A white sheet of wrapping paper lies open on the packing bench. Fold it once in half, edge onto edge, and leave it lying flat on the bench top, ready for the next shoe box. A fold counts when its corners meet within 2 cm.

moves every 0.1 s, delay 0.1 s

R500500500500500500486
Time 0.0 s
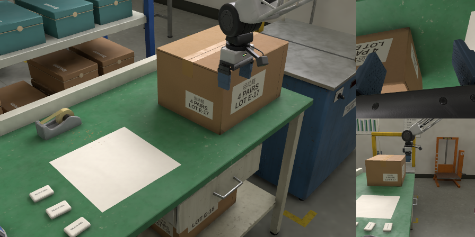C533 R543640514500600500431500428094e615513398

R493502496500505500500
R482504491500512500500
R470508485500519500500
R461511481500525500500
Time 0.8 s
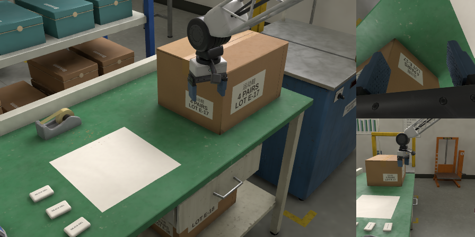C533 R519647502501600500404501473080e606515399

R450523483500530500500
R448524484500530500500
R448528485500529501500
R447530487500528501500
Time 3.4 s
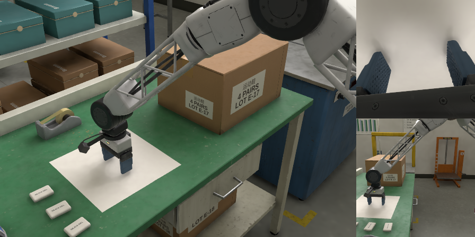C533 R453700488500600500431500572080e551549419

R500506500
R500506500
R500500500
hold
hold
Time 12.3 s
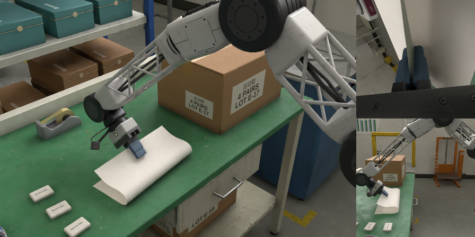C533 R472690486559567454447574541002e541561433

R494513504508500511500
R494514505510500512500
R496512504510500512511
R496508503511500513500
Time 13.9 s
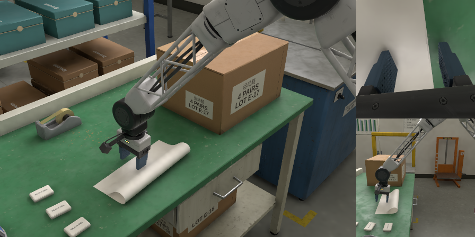C533 R465699492490599508422488561060e558541420

R498503501
hold
hold
R502504499500500500478
R505505496500500500460
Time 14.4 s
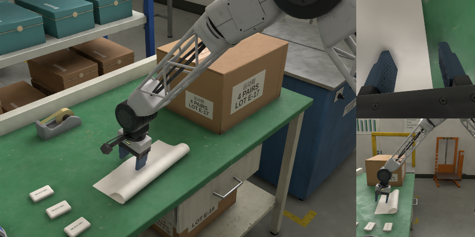C533 R464700492487599510422483561060e559540419

R508506494501500501460
R509507493501500501460
R510507492500500500461
R509507493500500500464
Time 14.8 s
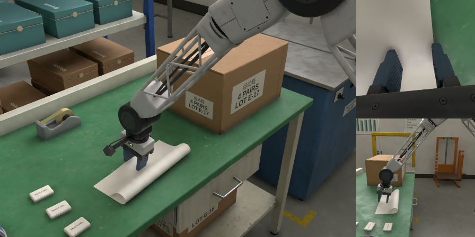C533 R467700490486598511422483561037e560539418

R505506496
R502504498
R501504499
R501504499499500499500
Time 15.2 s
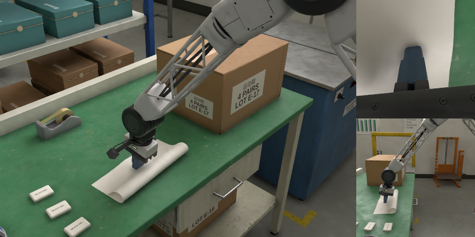C533 R469701488486598511422482561000e561538417

R502504499494500493500
R503505498489500487500
R502505498487500483500
R502505499487500483540
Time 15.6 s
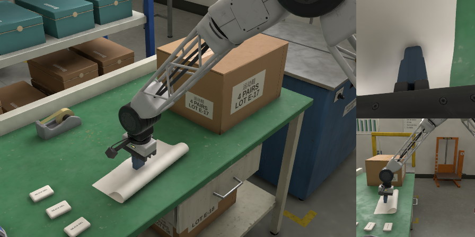C533 R469701488495600504421494562000e559540419

R503504498491500489540
R505504495496500495540
R508504493499500499540
R510503492499500499540
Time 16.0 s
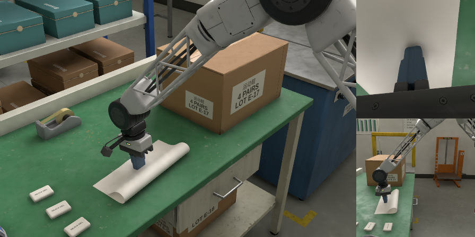C533 R470701487510599492422513561003e555544422

R511504492499500499540
R510504492500500499540
R510504492499500499540
R511504492499500499530
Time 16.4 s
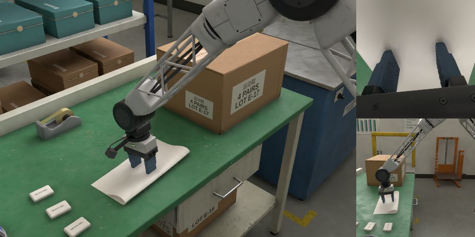C533 R474700484510599493422512561060e558541420

R511504492
R510504492499500498505
R507504494
R503505497499500499500
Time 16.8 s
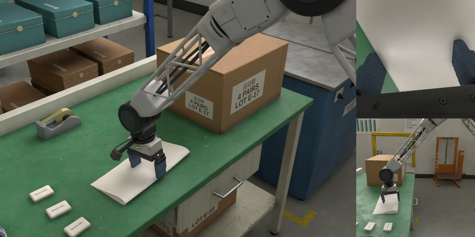C533 R478700481509599493422512561094e560538418

R502507498501500502500e498498502
R502509498504500505500
R502510499505500506500
R502509499504500505500
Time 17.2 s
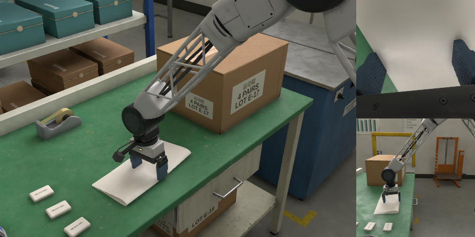C533 R479701481504600497421505562094e561536417

R502507499502500502500
R501506499
R501499499
R502489500499500499490
